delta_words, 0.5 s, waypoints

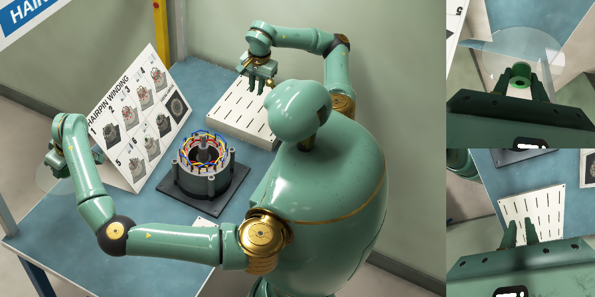R 126 1106 1251, 0 100 0, -87 0 49, 18. L -418 1094 904, -32 93 19, -49 1 -87, 39. Base. Camera 1334, 1 74 67, 100 -2 0

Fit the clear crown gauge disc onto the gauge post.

R right 0 L right 176 up 12 away 73 tipaway 0 close 39 B500500500
